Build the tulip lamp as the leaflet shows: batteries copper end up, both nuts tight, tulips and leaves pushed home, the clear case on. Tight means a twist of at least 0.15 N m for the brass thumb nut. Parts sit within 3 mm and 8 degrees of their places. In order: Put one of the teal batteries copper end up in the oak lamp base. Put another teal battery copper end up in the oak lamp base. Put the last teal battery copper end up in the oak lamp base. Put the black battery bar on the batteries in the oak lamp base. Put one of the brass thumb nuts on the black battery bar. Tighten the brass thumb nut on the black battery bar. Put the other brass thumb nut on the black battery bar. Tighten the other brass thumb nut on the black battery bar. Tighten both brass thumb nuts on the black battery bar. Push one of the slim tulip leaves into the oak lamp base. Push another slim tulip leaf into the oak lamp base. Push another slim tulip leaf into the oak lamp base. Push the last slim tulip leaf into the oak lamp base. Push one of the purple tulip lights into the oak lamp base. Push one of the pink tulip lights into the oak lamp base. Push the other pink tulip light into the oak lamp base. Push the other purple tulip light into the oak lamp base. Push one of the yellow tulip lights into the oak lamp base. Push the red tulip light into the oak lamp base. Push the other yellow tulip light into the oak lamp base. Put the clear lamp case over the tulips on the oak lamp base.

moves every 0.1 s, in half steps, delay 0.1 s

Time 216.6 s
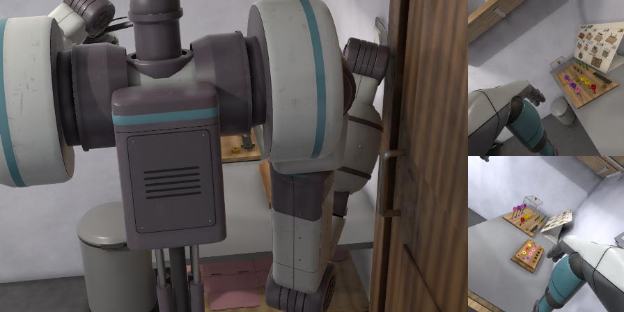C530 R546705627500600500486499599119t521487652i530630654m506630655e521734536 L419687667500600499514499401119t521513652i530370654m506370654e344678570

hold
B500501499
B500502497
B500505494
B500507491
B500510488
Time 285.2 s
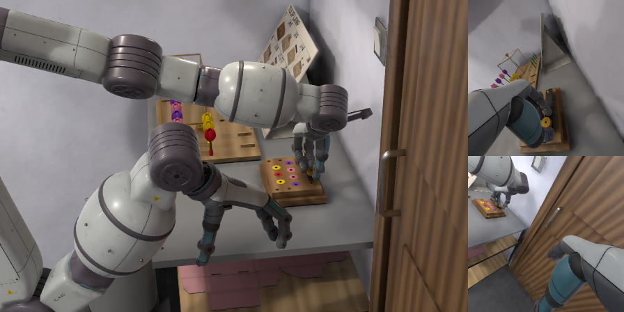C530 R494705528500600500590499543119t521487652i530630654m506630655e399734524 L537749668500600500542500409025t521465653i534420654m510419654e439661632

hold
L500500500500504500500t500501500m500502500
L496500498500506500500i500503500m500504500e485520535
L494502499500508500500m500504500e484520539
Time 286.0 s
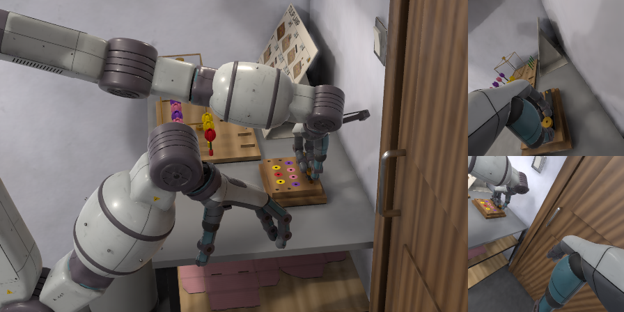C530 R494705528500600501590500543119t521487652i530630654m506630655e399734524 L537749667499600501527501404022t521466653i534423654m509425654e430671647

L498498498498578500500t501493499i499502499m499502499
L494500495498590500500t502481495i498508497m499507496
L496500498498600500500t503470490i498515495m499513494e417518621
L496500498496610500500t503472489i498517494m499512494
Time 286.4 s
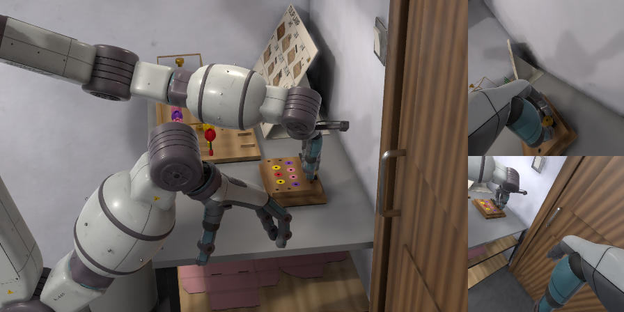C530 R494705528500600501590499543119t521487652i530630654m506630655e399734525 L536749667499600502470502405014t523459652i534421654m508428653e415679670

L496500502496614500500t502474490i497519494m499512495
L496498502496610500500e436482591
L498498502496596500500t502476491m500512495
L500500502496584500500
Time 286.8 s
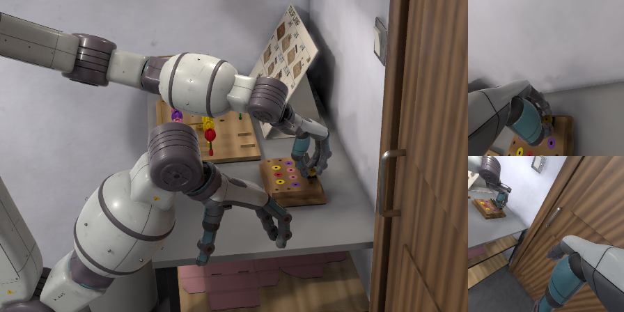C530 R493705528500600501590499543119t521487652i530630654m506630655e399734525 L536749667499600502411500454011t523457651i534422655m508429652e402675688

L502500502496576500500
L502500500496568500500t501477491i497517494m500510495e498472522
L502500500496562500500t501479492m500509496
L502500502498558500500t501480493i498516495
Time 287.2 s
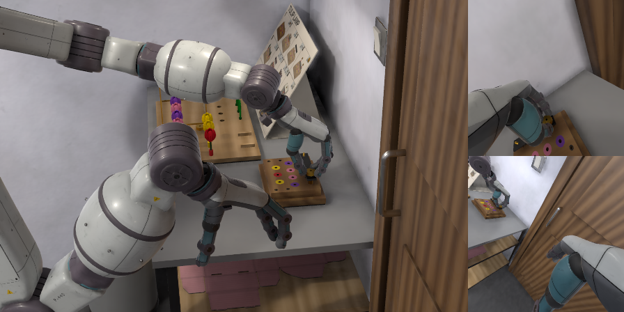C530 R494705528500600501590499543119t521487652i530630654m506630655e399734525 L536749668500600502400499505011t522457652i534422655m508429653e401670693

L502500502498558500500
L502500502498558502500
L502500502500560502500
L502500502500562502500t501481493i497514495m500508497
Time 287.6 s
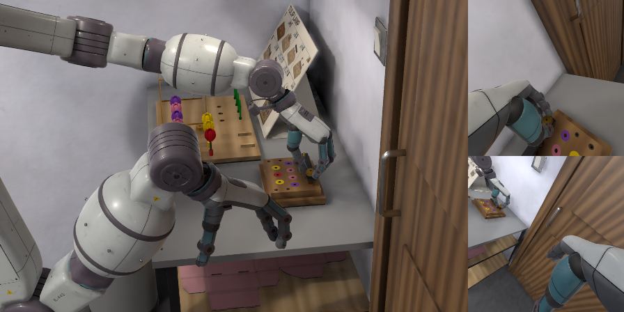C530 R494705528500600500590499543119t521487652i530630654m506630655e399734524 L537749668500600501411500546012t522458652i535423655m508429653e406669688

L502500500500564502500
L502500500500562502500t501482494
L502500500502556502500
L500500500502542502500
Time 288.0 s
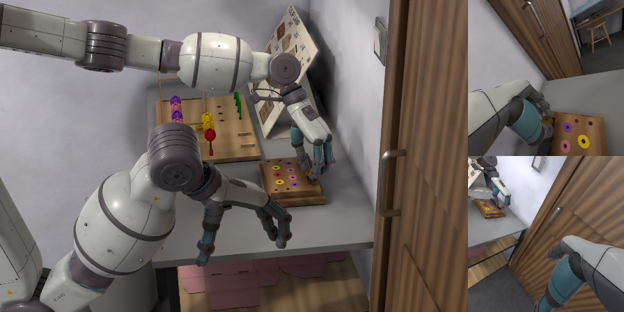C530 R494705528500600500590499543119t521487652i530630654m506630655e399734524 L537749668500600500440500580012t522458652i534423654m509429653e420666674

L500500500502528502500
L502500500502520502500t501484494i498512496m500506497
L500500500502516500500t501487496i498510497m500504498e560454415
L498500500e537468443
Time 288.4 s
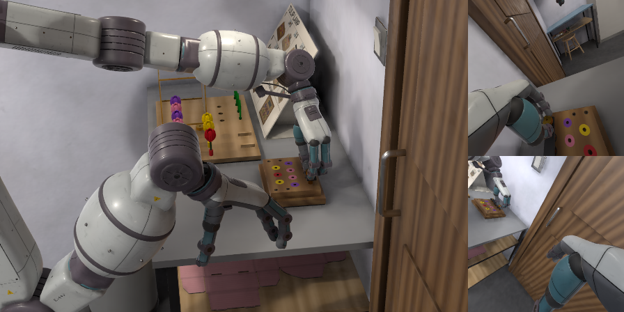C530 R493705528500600500590499543119t521487652i530630654m506630655e399734524 L537749668500600499457501591012t522459652i535423654m509429653e432658659

Lt502483494i497512496m499506497e514486477
Lt502479493i497514496m499508497
L498500502502500502500t503477492i497514495m499509496
Lt503477492i497515495
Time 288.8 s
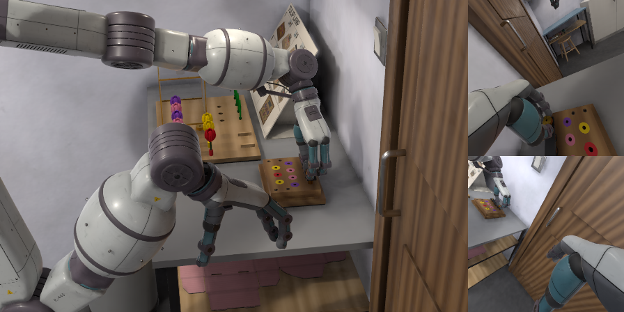C530 R494705528500600500590500543119t521487652i530630654m506630655e399734524 L537749667500600500460500591012t521458652i534423655m508429653e434656656

Lt502484494i498511496m500507497e495506510
L502500502502498500500t501495498i500503499m500502499e476520540
L498498502500494500500t500501500i500499500m500499500e456534568
L496496502500486500500e445536579
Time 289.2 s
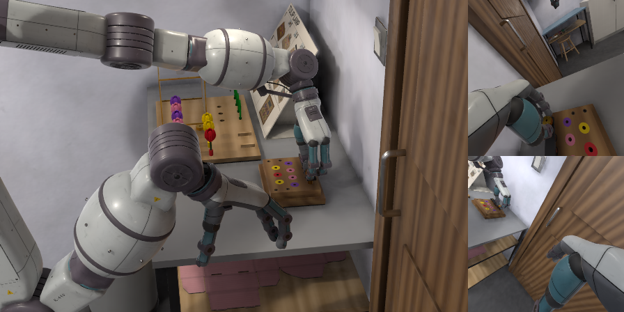C530 R494705528500600501590499543119t521487652i530630654m506630655e399734524 L537749667500600501459499591013t522459652i534423654m508429653e430660662

L498494502500476500500i500499500m500499500
L498494502500460498500t500501500i500499500m500499500
L496496502498448498500t500502500i500499500m500498500
L494498501498440498500
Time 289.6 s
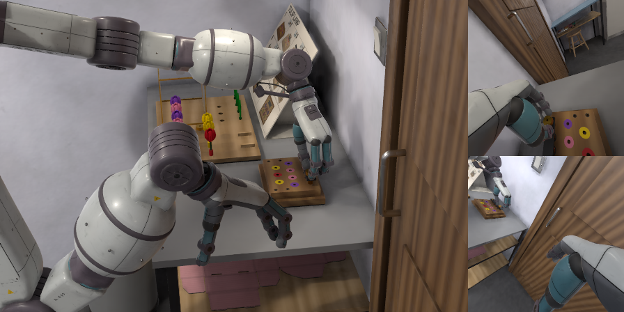C530 R494705528500600501590499543119t521487652i530630654m506630655e399734525 L537748668499600502440498580017t521460652i535420655m508426654e416666679

L496498500498438496500t500501500i499500499m500500499
L498500498498438496500t500499500
L496500496496438496500t500499500e455496550
L498500496498440496500
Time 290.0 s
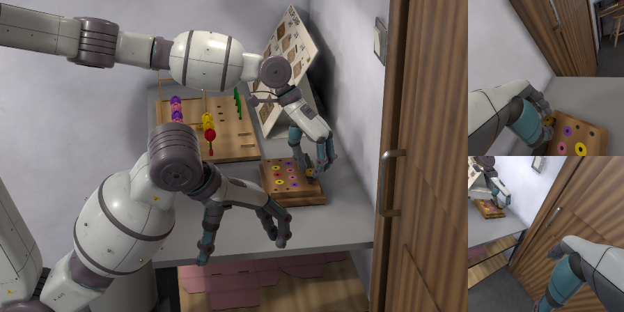C530 R493705528500600501590499543119t521487652i530630654m506630655e399734525 L536748668499600501412498547019t521461652i534419654m508425653e405668690

L498498496498442498500
L496500496498442498500
L496500498500440498500
L496500498500436498500
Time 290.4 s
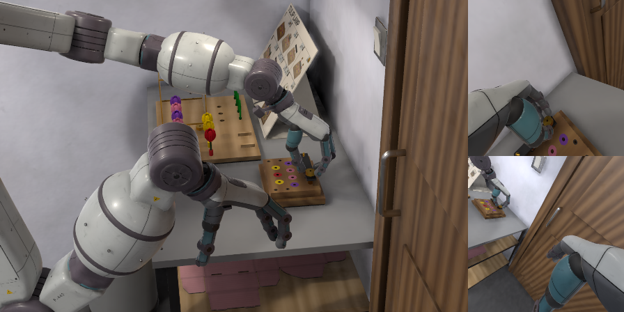C530 R494705528500600501590499543119t521487652i530630654m506630655e399734525 L536747668499600500400499506019t521461652i534419654m508425653e401668694

L498502496500430498500
L499500494502424500500i500501501m500501500
L501500494502412500500e532524453
L503500494502400500500
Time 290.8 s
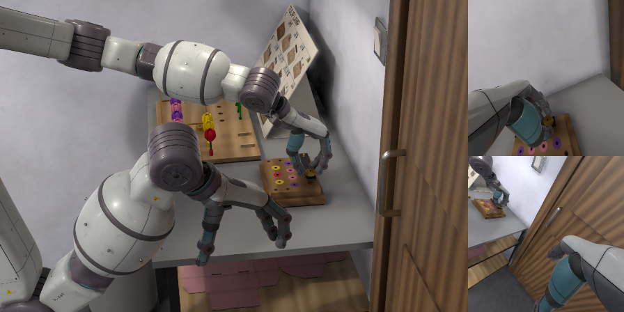C530 R493705528500600500590499543119t521487652i530630654m506630655e399734524 L535748667499600499411499455019t521461652i534419655m508425653e404674688

L502502496504394500500i500502500
L503504494504394500500e574510396
L504506496504396502500i500500499
L506504499504400502500
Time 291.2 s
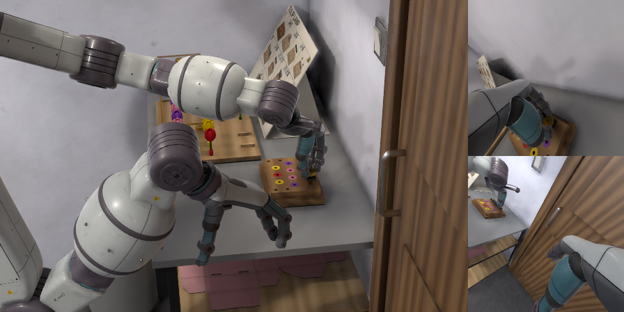C530 R494705528500600500590499543119t521487652i530630654m506630655e399734524 L536748667501600499466499406018t521462652i534420655m508426653e417676669

L504504500504412502500
L502502502504426502500t501498499e574450390
L500500504504446502500t502497499
L500498504502472502500
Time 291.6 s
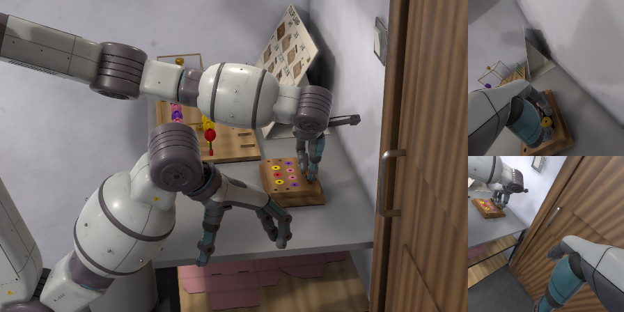C530 R494705528500600500590499543119t521487652i530630654m506630655e399734524 L536749667500600500525500403020t520463652i534420654m508426653e432669647

Lt503495499
L500498504502498500500
L500500502t503494499
hold
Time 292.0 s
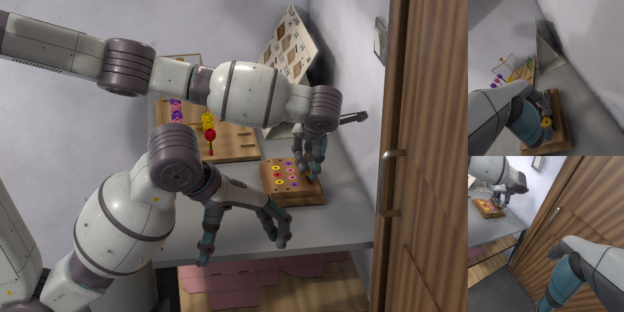C530 R493705528500600501590499543119t521487652i530630654m506630655e399734524 L536749667500600501532501405021t521464652i534420654m508426653e433667644

Lt502493499
L500500502500502500500t501501501i500502501m501500502e501494510
L498500500500504500500t500503501i500503501m501501502e496496518
L498500500500506500500i500504500m501501501e494500522
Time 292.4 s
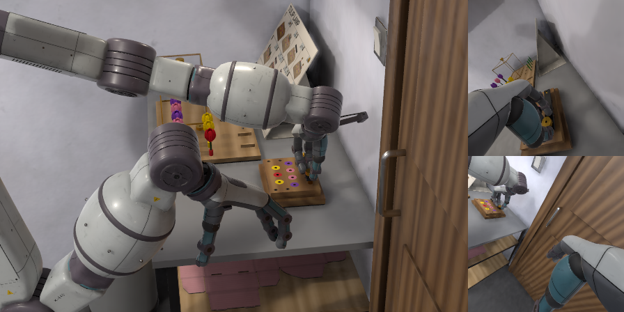C530 R494705528500600501590499543119t521487652i530630654m506630655e399734524 L536749667500600501532501405021t521464653i534420655m508425654e433667646

L498502500498508502500t500499500i500501500m501500500e492504519
L500500498498518502500t501490498i499504498m500503498
L502498496500536500500t502479495i499509497m499508496
L500500496500558500500t503470490i498514495m499513494
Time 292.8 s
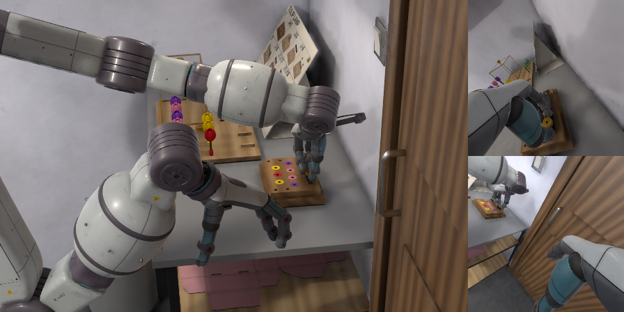C530 R494705528500600501590499543119t521487652i530630654m506630655e399734525 L536749667499600501522501402017t522462653i533424654m509427654e429669653

L496498498498582500500t503470488i498516494m499514493
L494498497498600500500t502472489i497516494e420510629
L494498499498608500500t502473490m499514494
L496498500498612500500t501475491i497516495m499513495e423484614
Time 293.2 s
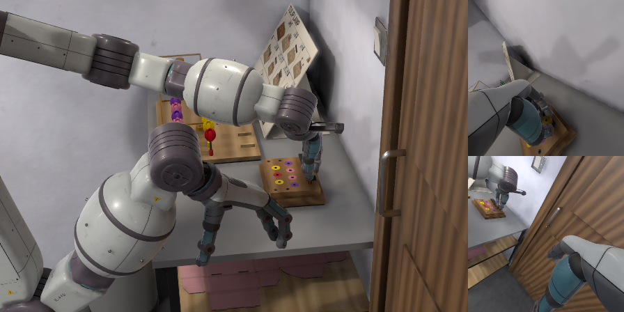C530 R494705528500600501590499543119t521487652i530630654m506630655e399734525 L536749666499600502462502408012t523458652i534424654m509428653e415672676

L496498502496612500500t500477491i497515495m499512495
L496498502496606500500t500479492i497514495m500510495
L498498504496592500500t499481494i497512496m500509496e463474557
L502498504496582500500t499484494m500508496
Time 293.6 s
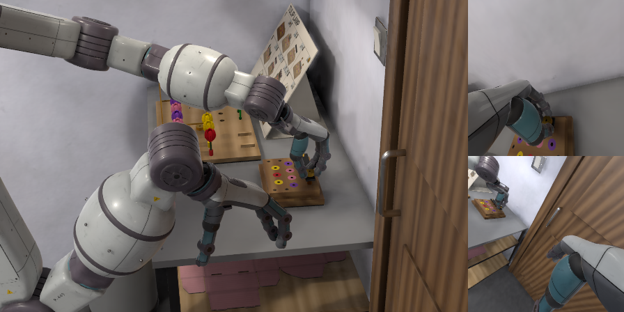C530 R493705528500600501590499543119t521487652i530630654m506630655e399734524 L535749667499600502408500461012t523459652i534424654m508429654e404667692

L502498504496570500500t498484495i498511497
L502498504496562500500t498484495m500507497
L502498504498558500500
L502498504498556500500
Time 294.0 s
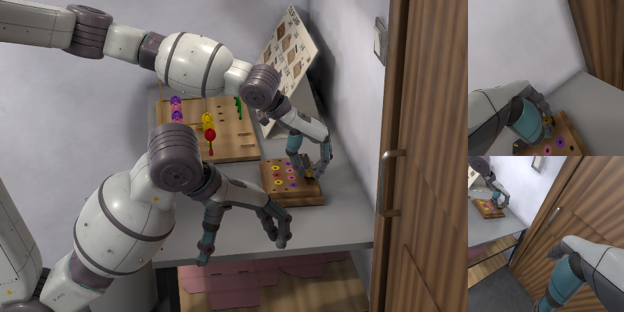C530 R494705528500600501590499543119t521487652i530630654m506630655e399734524 L536749667499600501400499509013t523459653i533424655m508429654e403663695

L501498506498554500500t498485495
L501498506498554502500
L501498508500556502500i499510497m500507497
L503498506500560500500t498486496
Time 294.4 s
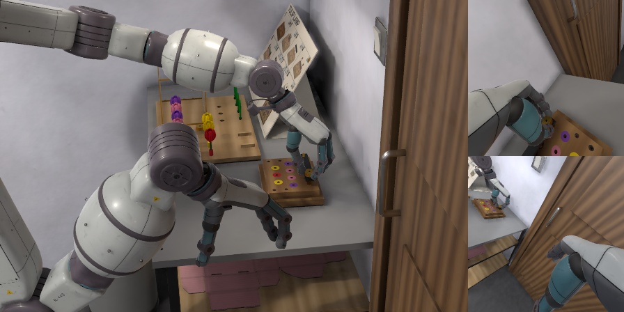C530 R494705528500600500590499543119t521487652i530630654m506630655e399734524 L536749667499600501412499547013t523459653i534424655m509429654e407665690

L504498504500560500500
L504498500500562502500
L504498498500558502500t497486496i498509497m500506497
L504498498500536502500t497487496
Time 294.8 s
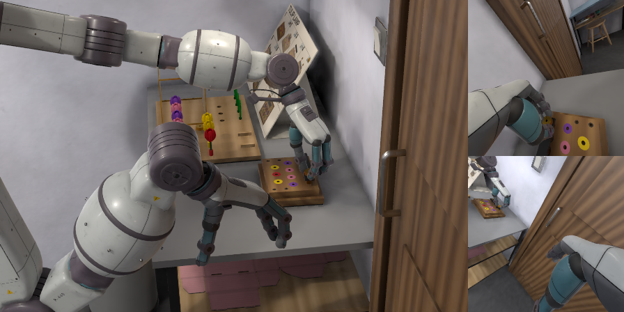C530 R493705528500600500590499543119t521487652i530630654m506630655e399734524 L536749668500600501440500580013t522460653i534425655m509429654e419664676

Li498508498
Lt498487496i498507498m499505498
hold
Lt499491497i499505498m500504498
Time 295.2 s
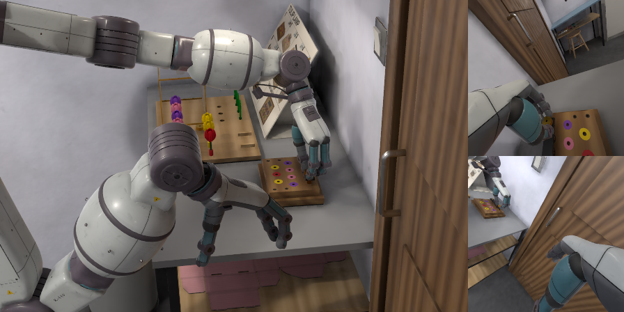C530 R493705528500600500590499543119t521487652i530630654m506630655e399734524 L536749667500600500449499586013t522460653i534425655m509428654e422663672

L502496498500496500500t500498499i500502499m501501499
L502496498500492500500t500501500i501500500m501500500
L500494500500486500500i500499500m500499500e479500532
L498492502500478500500t499500500i500498500m500499500
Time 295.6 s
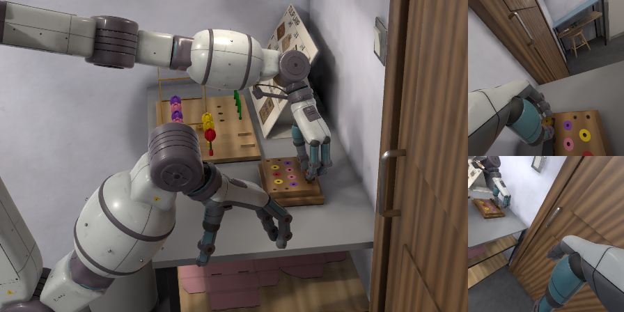C530 R494705528500600501590499543119t521487652i530630654m506630655e399734525 L537748667499600501446499584016t522463653i535425655m510428654e420663676

L498494502500458498500t500500499m500499500
L496498502500440498500t500503500i500497500m500496500
L494500499498436498500t501504500i500496500
L496498500498440498500t500503500m500497499
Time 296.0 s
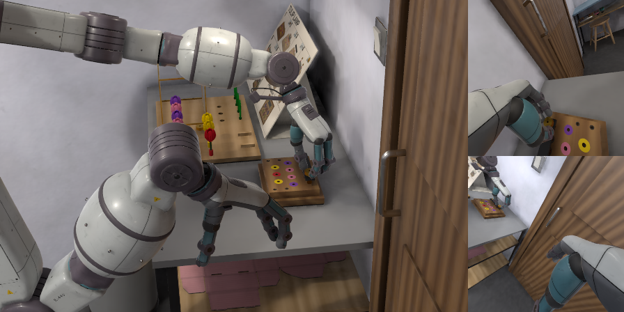C530 R494705528500600501590499543119t521487652i530630654m506630655e399734525 L536747668499600502421498562021t521464653i535422655m509424654e409664689

L496500498498442498500t501500500i500499500
L498498496498444498500t500499500
L498500496498446498500
L498500498500446498500
